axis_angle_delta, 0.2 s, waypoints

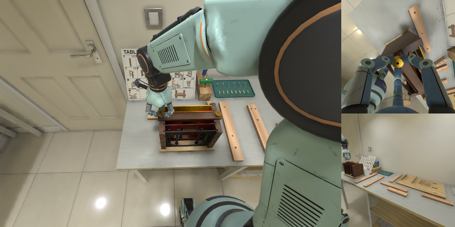R 366 268 249, 0 0 -100, 55 -83 0, 21, tips 0 -19 146, 16 9 147, -16 9 146. Base. Camera 40 213 742, 54 3 -84, 5 -100 0

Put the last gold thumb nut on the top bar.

position: -0.1 0.0 -0.1; rotation: -0.36 0.59 0.73 0.5; gripper: 0.6; thumb: 0.0 0.8 -0.3; index: -0.7 -0.5 -0.3; middle: 0.7 -0.6 -0.4
base: 0.0 -0.1 0.0
